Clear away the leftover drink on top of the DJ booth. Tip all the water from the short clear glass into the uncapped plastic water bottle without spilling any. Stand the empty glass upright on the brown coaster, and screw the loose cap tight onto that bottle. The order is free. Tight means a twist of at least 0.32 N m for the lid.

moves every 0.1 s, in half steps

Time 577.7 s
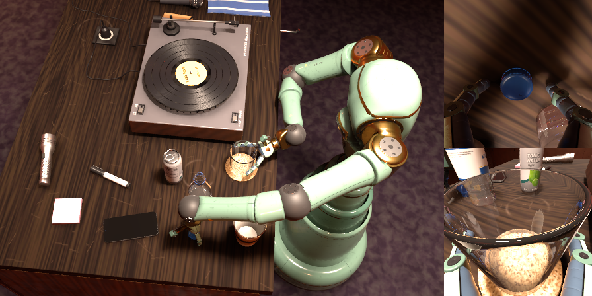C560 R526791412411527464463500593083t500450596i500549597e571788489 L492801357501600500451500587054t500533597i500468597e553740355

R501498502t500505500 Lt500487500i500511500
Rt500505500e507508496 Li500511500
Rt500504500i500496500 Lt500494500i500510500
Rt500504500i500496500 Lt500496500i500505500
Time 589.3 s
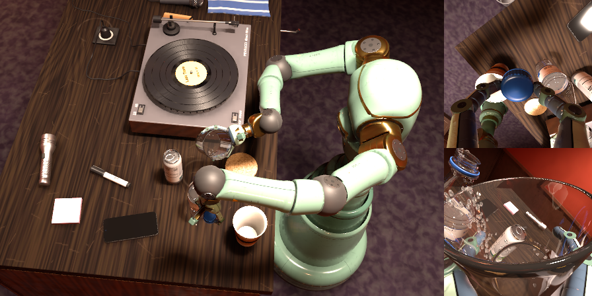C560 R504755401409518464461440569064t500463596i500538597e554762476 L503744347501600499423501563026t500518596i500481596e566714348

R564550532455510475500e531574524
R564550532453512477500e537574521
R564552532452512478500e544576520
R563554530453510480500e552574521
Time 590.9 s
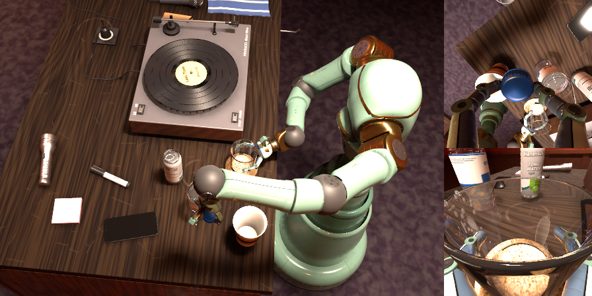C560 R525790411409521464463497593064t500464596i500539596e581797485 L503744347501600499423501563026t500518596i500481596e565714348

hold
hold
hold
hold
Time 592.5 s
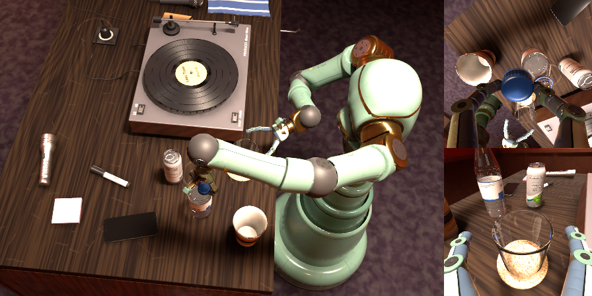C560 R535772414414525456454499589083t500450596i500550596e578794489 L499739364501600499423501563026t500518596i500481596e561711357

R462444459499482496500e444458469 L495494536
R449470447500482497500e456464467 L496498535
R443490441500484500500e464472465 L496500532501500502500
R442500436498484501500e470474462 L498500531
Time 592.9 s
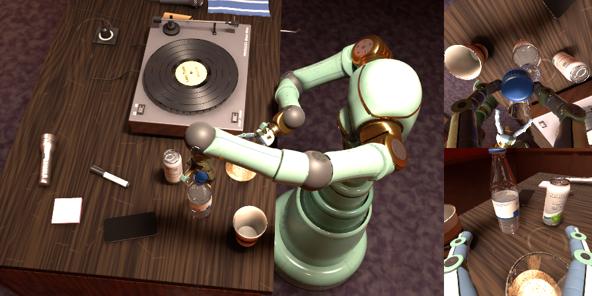C560 R523768402420526445444500583083t500450596i500550596e568786481 L497739371500600500423500563026t500518596i500481596e559711361

R442502436500484500500e473472460 L498500525
R445502442500486500500e476470460 L500500521
R450502448498488501500e479472463 L500502518
R462502459498490501500e482474470 L500502516
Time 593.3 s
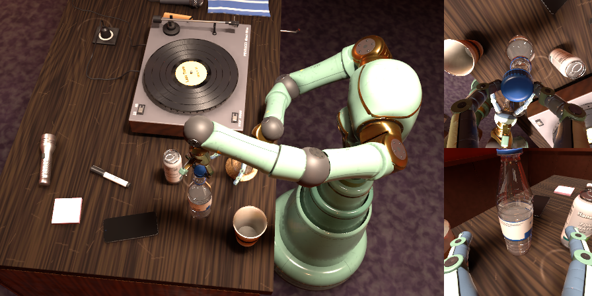C560 R511768389426526438435500576083t500450596i500550596e563780473 L496740375500600500423500563026t500518596i500481596e557711363

R472500471500492500500e488480476 L502500511
R487500485e494488487 L504498507
hold
R503498503
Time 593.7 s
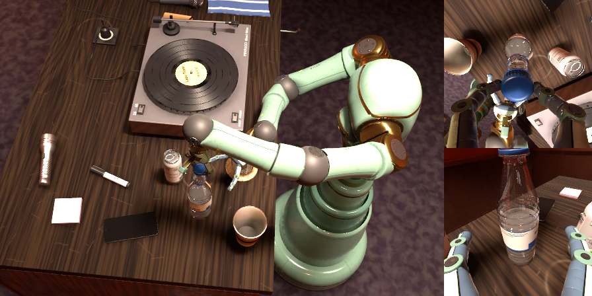C560 R508769386428526436433500575083t500450596i500550596e561778470 L496740376500600500423500563026t500518596i500481596e557711364

hold
hold
hold
R489504491t500506500i500494500 L504502502
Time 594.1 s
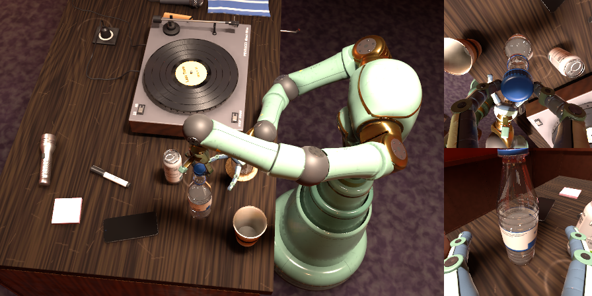C560 R508769386428526436433500575083t500450596i500549596e561778470 L496740376500600500423500563026t500518596i500481596e557711364

R477512480 L504504502
R474514473t500506500i500494500 L504506502
R471512472t500504501i500494501 L504506502
R471510472t500514502i500479502 L505504503
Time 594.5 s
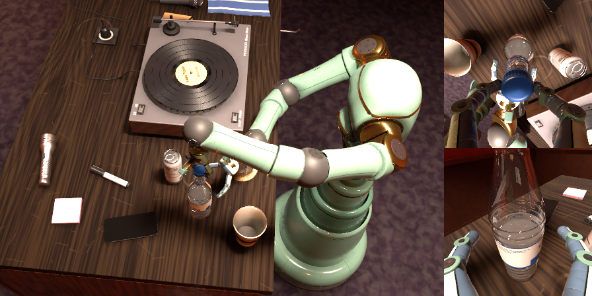C560 R501772380428526436433500575073t500458597i500541597e560776463 L496741375500600500423500563026t500518596i500481596e557711363

R473508475t500503501i500492501 L505504503
R479506481t500497499i500504499 L504502502
R484504485i500511498 L503502503
R493502492
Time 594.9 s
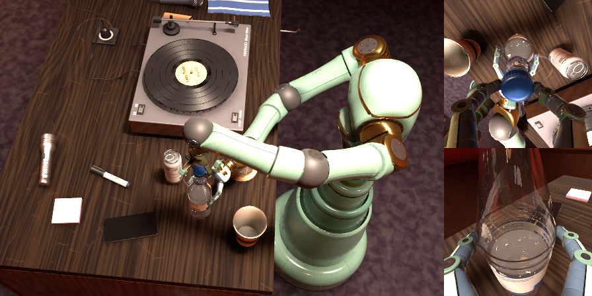C560 R496774375428526436433500575072t500458596i500540597e560773457 L496742376500600500423500563026t500518596i500481596e557712363

R500500500i500504499
Ri500501500
hold
Rt500506500i500495500
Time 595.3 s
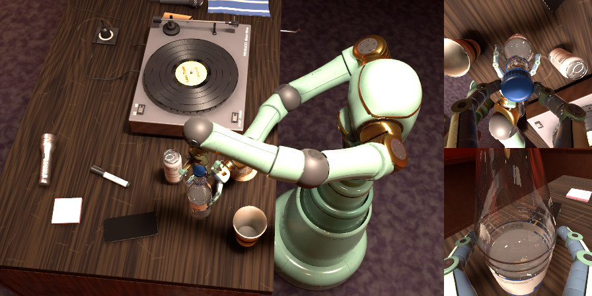C560 R496774376428526436434500575075t500457596i500543597e560772456 L496742376500600500423500563026t500518596i500481596e557712363

hold
R503498500i500495500
Ri500495500
Rt500501500i500495500
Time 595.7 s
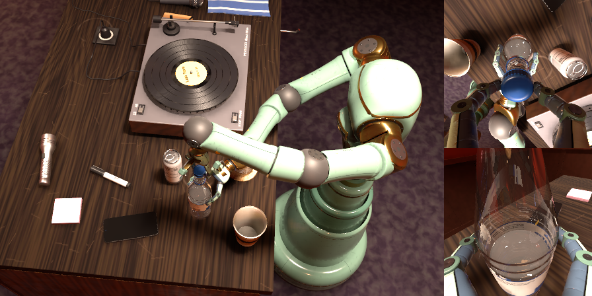C560 R496774375428526436434500575062t500463596i500536597e560772456 L496742376500600500423500563026t500518596i500481596e557712363

R503498503t500501500i500495500
Rt500502500i500495500
Rt500503500i500500501
Rt500506501i500489500
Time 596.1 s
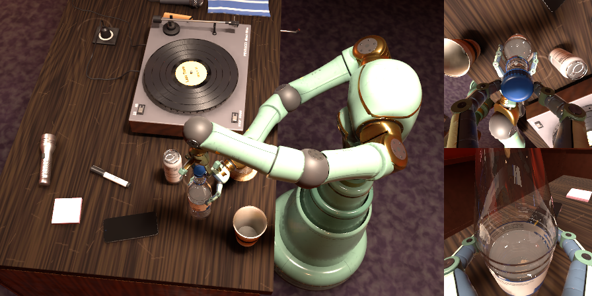C560 R496774375428526436433500575060t500464596i500535597e560772456 L496742376500600500423500563026t500518596i500481596e557712363

Rt500521498i500468493
R501498502t500534492i500452479
Rt500537488i500450473
Rt500538487i500450472
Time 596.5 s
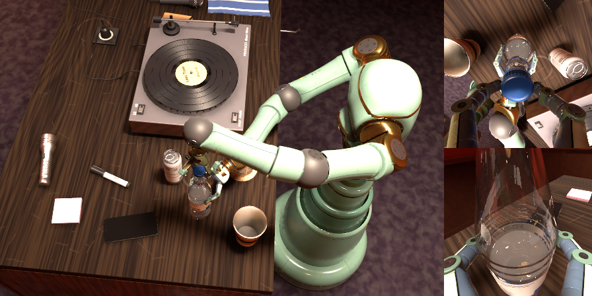C560 R495774375428526436433500575052t500468596i500531597e560772456 L496742376500600500423500563026t500518596i500481596e557712363

Ri500451471
R501498502t500536487 L504498502
hold
hold
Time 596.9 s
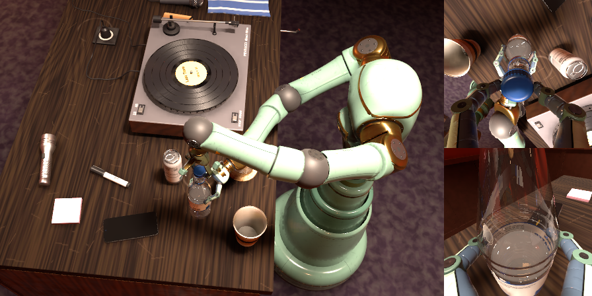C560 R495774375428526436434500575051t500469596i500531597e560772456 L496742376500600500423500563026t500518596i500481596e557712363

hold
hold
L503514503
L501528504
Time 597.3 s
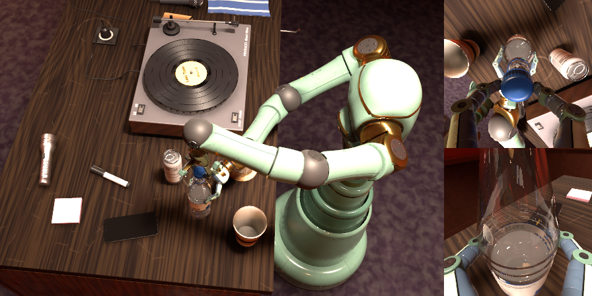C560 R495774375428526436434500575051t500469596i500531597e560772456 L496745376500600500423500563026t500518596i500481596e557712362

L501528504
L503520503
L504514502
L504512502
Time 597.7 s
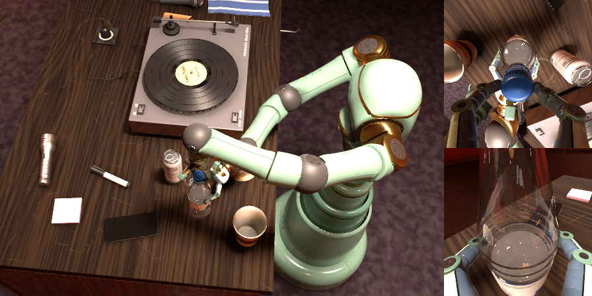C560 R495774375428526436434500575051t500469596i500531597e560772456 L495749376500600500423500563026t500518596i500481596e557714361

hold
hold
hold
hold
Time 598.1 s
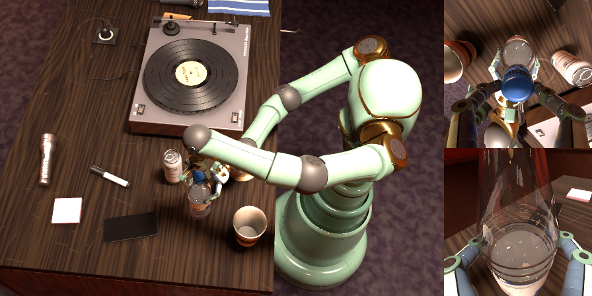C560 R495774375428526436434500575051t500469596i500531597e560772456 L495750376500600500423500563026t500518596i500481596e557714360

hold
hold
hold
L504498502500504500500
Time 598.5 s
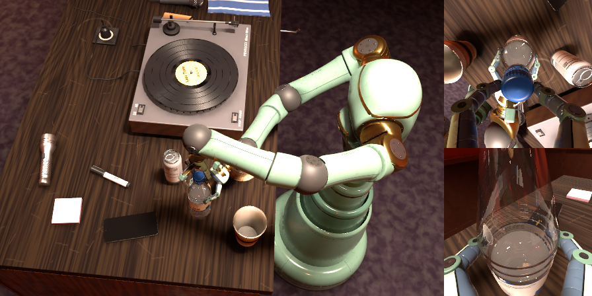C560 R495774375428526436434500575051t500469596i500531597e560772456 L495750376500600500423500563026t500518596i500481596e557714360

L504498502500528500500t500479491i500528487
L504500502500556500500t500468479i500541469e495502507
L504500502500582500500t500464470i500543455
L504498505498600501500i500543455
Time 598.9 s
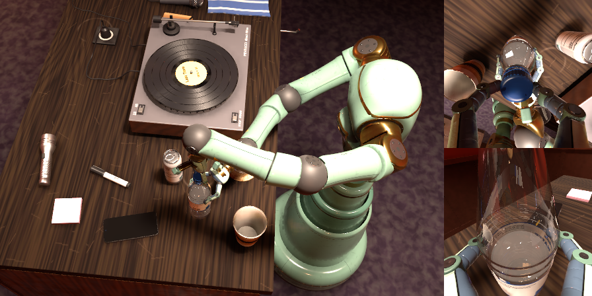C560 R495774375428526436434500575051t500469596i500531597e560772456 L495750376500600500460500592024t500516595i500482596e557715360

L503498503500608500500t500465471i500544454
L504498502500610500500e497506503
L504498502501610502500
L504498502501610502500
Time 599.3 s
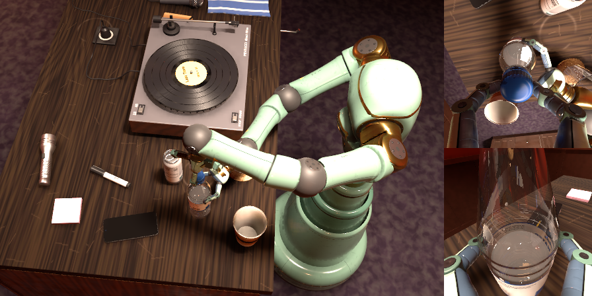C560 R495774375428526436434500575051t500469596i500531597e560772456 L495750376500600500540500592024t500516595i500482596e557716360

L504498502500610500500
L504498502500608500500e494506505
L504498502500608500500
L504498502500610500500
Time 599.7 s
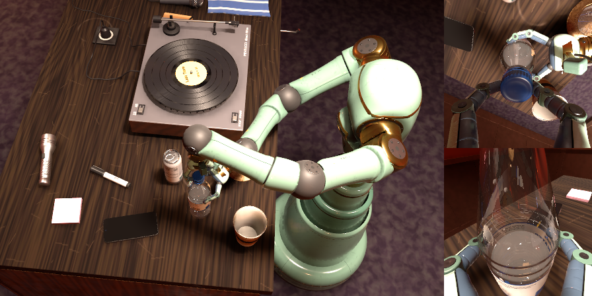C560 R495774375428526436434500575051t500469596i500531597e560772456 L495750376500600500594500534024t500516595i500482596e556717359

L504500502500610500500
L504498502500610500500e495504507
L503498503500610500500
L504498505500610500500
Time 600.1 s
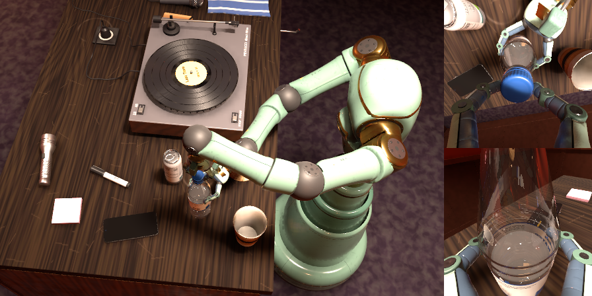C560 R495774375428526436434500575051t500470596i500532597e560772456 L495750376500600500589500454024t500517595i500482596e556719359

Rt500534488 L504498502500610500500
L504498502500610500500e495504507
L504498502500610500500
L504498505500606500500
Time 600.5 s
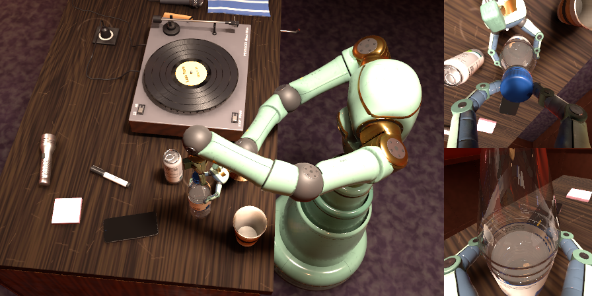C560 R495774375428526436434500575051t500470596i500532597e560772456 L495751376500600500527500404024t500517595i500482596e556720358

L503498503500584500500
L503498503500558500500
L504498502500530500500
L504498502498510501500
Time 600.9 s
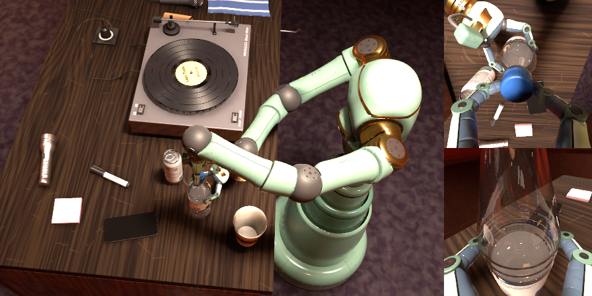C560 R495774375428526436434500575051t500470596i500532597e560772456 L495751376500600501491501400024t500516595i500482596e555721358

hold
hold
L504498505500516500500
L504498505500532500500
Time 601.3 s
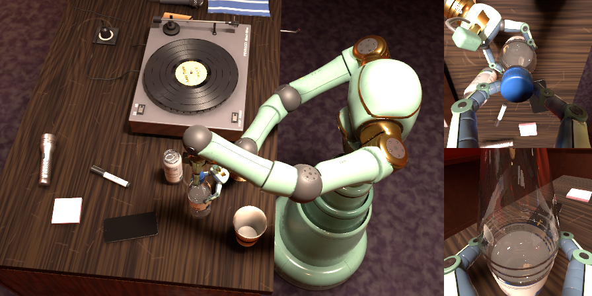C560 R495774375428526436434500575051t500470596i500532597e560772456 L495751376500600500483501402024t500517595i500482596e555721358

L504498502500538500500e498496507
L504498502500538500500
L503498503500538500500
L504498505498538501500
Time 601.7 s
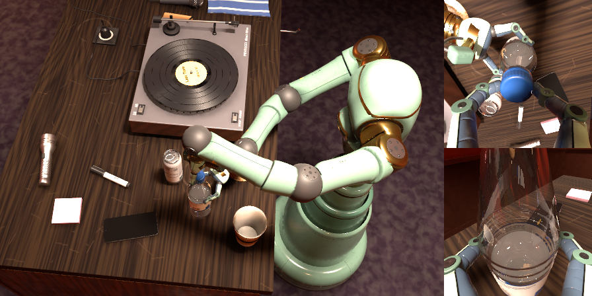C560 R495774375428526436434500575051t500470596i500532597e560772456 L495751376501600501459501409024t500516595i500482596e555721358

L504498505498538501500
L504498502500538500500
L504498502500540500500
L504498502500536500500
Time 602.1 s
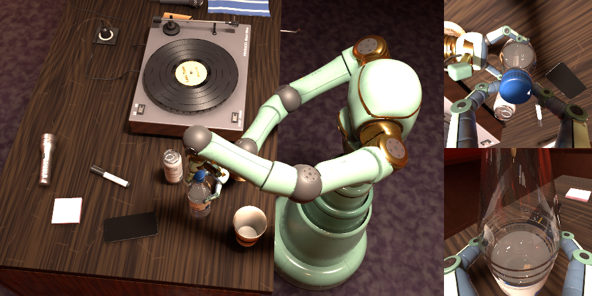C560 R495774375427526436434500575051t500470595i500532596e560772455 L496751376500600500433501426023t500516594i500481595e555721358

L504498505500522500500t500466474i500544454
L504498505498510501500
hold
hold
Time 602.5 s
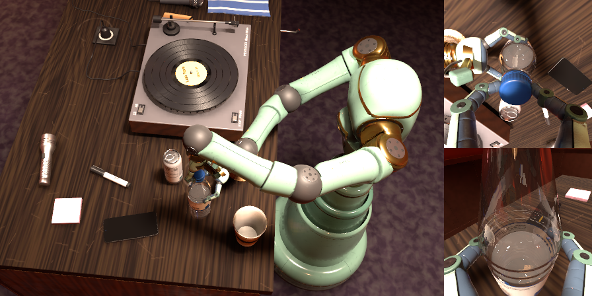C560 R495774375427526437434501575051t500470595i500532596e560772455 L496751376500600500429500430023t500515594i500481595e555721358

L503498503500514500500
L503498503500526500500
L503498503500522500500
hold
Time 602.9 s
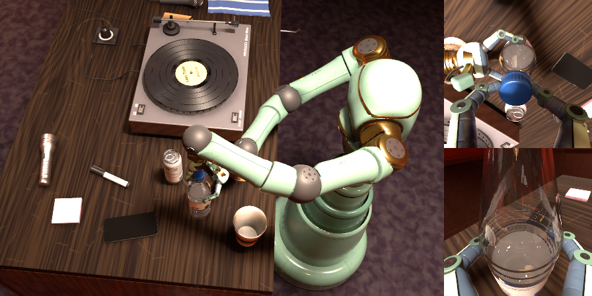C560 R495774375427526437434501576051t500471596i500532596e560772455 L495751376501600500421501439023t500515594i500481595e555722358

Rt500532489i500450471
hold
Rt500525494i500457483 Lt500472484i500541468
R507498502t500509499i500483498 L503496503t500489497i500522492
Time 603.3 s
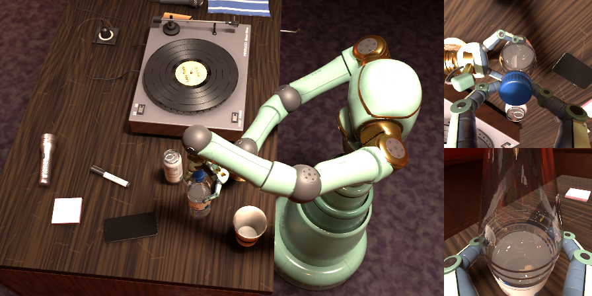C560 R495774375427526437435501576051t500471596i500533596e560772455 L495751376501600500421501439023t500516594i500481595e555722358

Rt500499500i500501500 Lt500501500i500499500
R508498503t500497500i500502501 L503496503t500503499i500497500
Rt500495500i500503501 L504492502t500504500i500495500
Rt500484500i500513501 L504476502t500514501i500488500
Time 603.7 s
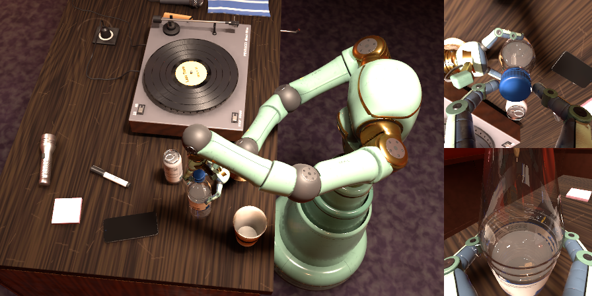C560 R496774375428526436434500575061t500466596i500538597e560773456 L495749376501600500420501440032t500520594i500477596e555721359

R508496506t500479498i500515499 L508458501t500514502i500487500
R516488515i500510499 L526446491t500510501i500492500e511472498
R525482523t500494500i500502500 L545446479t500504501
R537474534t500501501i500499500e494508542 L557458472
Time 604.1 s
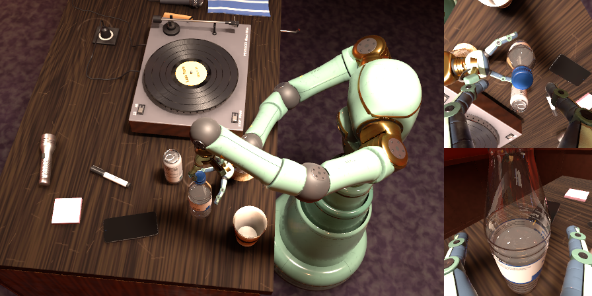C560 R499771379428526436434500575083t500448595i500551597e560774459 L501739373500600500420500440054t500532596i500467596e558716356

R545468543t500503502e495508549 L559472470
R546470545e498508547 L549480477i500500501
R543472537 L537486484e526488478
R533478529 L520492493
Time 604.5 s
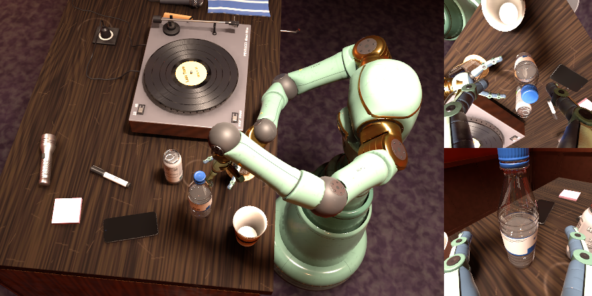C560 R509765387428526436433500575083t500450596i500549597e560776469 L510735367500600500420500440054t500532597i500467597e566715348

R524484522 Li500501500
R513490512
R505496506
hold
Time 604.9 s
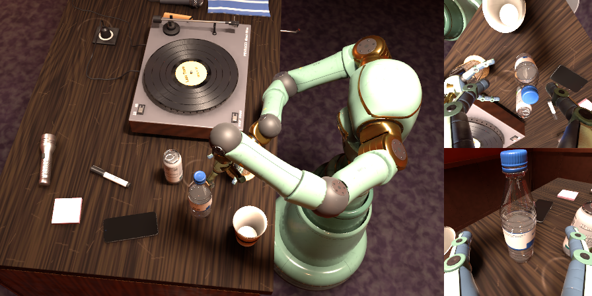C560 R511764389428526436434500575083t500450596i500550596e560777472 L510735367500600500420501440053t500532597i500468597e566714347

hold
hold
hold
hold
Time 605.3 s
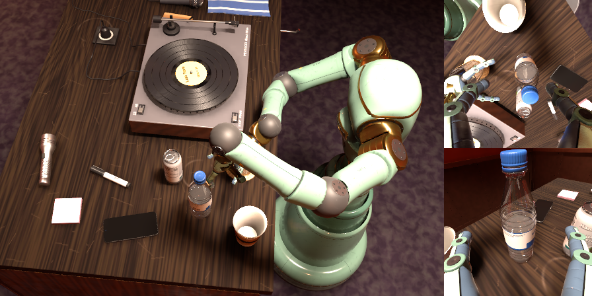C560 R511764389428526436434500575083t500450596i500550596e560777472 L510735367500600500420501440053t500532597i500468597e566714347

hold
hold
hold
hold
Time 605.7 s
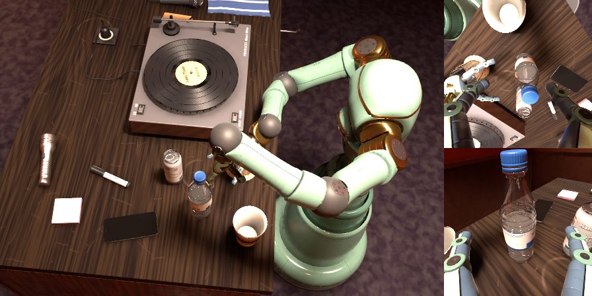C560 R511764389428526436434500575083t500450596i500550596e560777472 L510735367500600500420501440053t500532597i500468597e566714347

hold
hold
hold
hold
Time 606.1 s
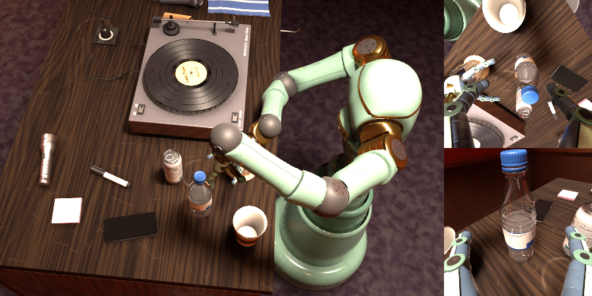C560 R511764389428526436434500575083t500450596i500550596e560777472 L510735367500600500420501440053t500532597i500468597e566714347

done
